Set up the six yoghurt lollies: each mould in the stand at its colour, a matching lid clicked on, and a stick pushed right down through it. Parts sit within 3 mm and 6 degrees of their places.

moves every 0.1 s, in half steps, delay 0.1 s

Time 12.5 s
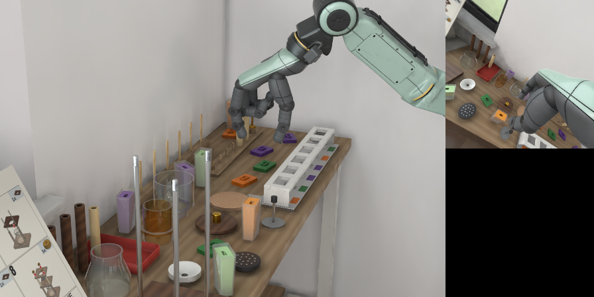C521 R516618573500600500406500535032t519521648i520591650m508553590r487548580e617606585

hold
hold
hold
hold
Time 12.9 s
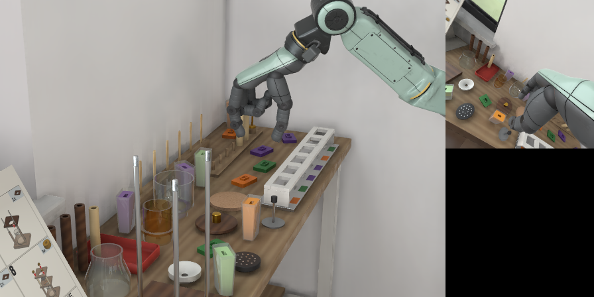C521 R516618573500600500406500534032t519521648i520591650m508553590r487548580e616606588

hold
hold
hold
hold
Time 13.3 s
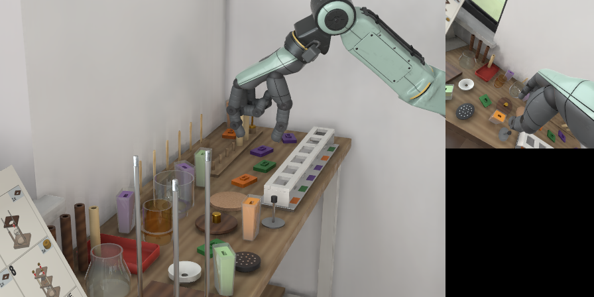C521 R516618573500600500406500534032t519521648i520591650m508553590r487548580e616606588

R500506500
R500518500e500518500
R500534500e500536500
R500544500e502544499
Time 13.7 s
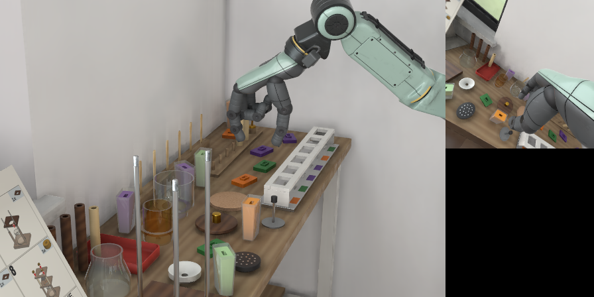C521 R516621573500600500406500534032t519521648i520591650m508553590r487548580e616608588

R500550500e504542501
R500548500e504542501
R500542500e500540500
R500538500e500540500
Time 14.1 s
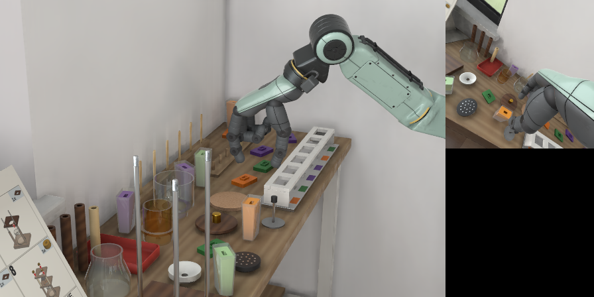C521 R516633573500600500406500534032t519521648i520591650m508553590r487548580e617620588

R500536500e500540500
R500538500e500540500
R500532500e496540499
R500516500e493530498
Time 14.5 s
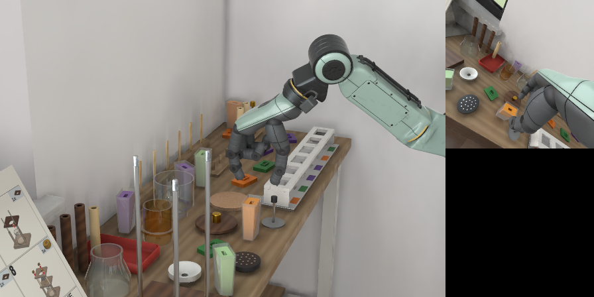C521 R516641573500600500406500534032t519521648i520591650m508553590r487548580e617626588

hold
hold
hold
hold
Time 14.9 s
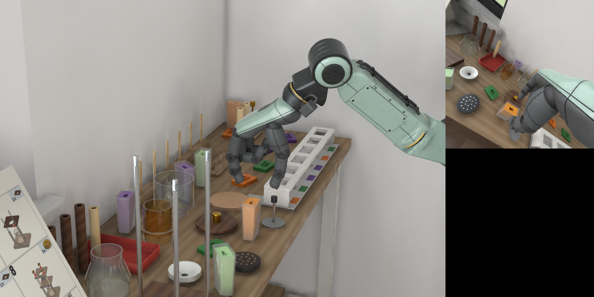C521 R516642573500600500406500534032t519521648i520591650m508553590r487548580e616630588

R501504502i500499500
R497510503t500504500i500496500
R495520506500498500500i500496499m500500499
R494530508t501513499i501487498m500500497r500501497
R492536509501498502500t500501500i500499500m500499500r499500500
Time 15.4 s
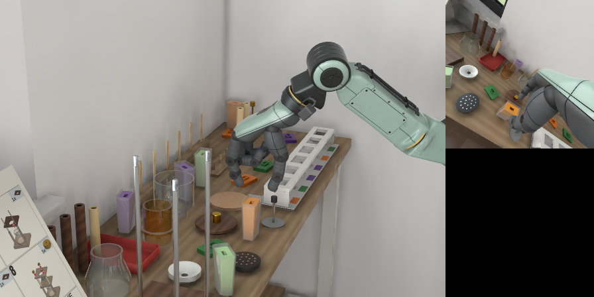C521 R515644574500600500406500533028t520523648i520588650m508553590r487548580e617630588

R493542506t500504500i500496500m500500501
R495542504t499495501i499505501r500500502
R498532501
R500522500t500497500
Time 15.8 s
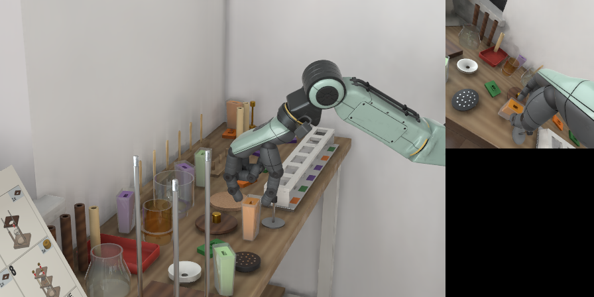C521 R514653575500600500405500533021t520528648i520584650m508552589r486548580e620631589

hold
R500504500
hold
hold
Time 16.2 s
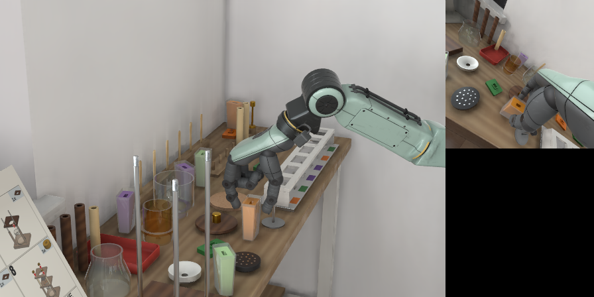C521 R514656575499600500405499533026t519525649i520587650m508553590r487549580e621631590

Rt500502500i500498500
Rt500505500i500495500
Rt500505500
Rt500504500i500495500
Rt500504500i501495500
